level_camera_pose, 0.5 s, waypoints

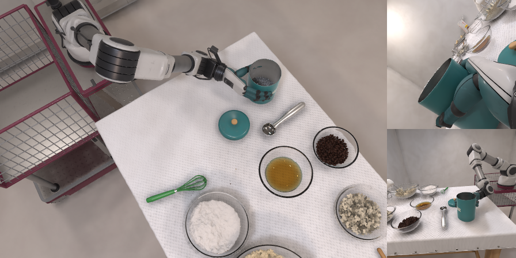R 166 1027 585, 98 9 20, 20 0 -98, 96, tips 15 -7 123, 21 109 120, 4 107 125, -12 108 121. Camera 1975, -7 93 37, 100 7 0
R542757396598509520520500402096t500500500i500500500m500500500r500500500

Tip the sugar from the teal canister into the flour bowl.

R541754396598509519519500402084t500535501i500486504m500484501r500492502
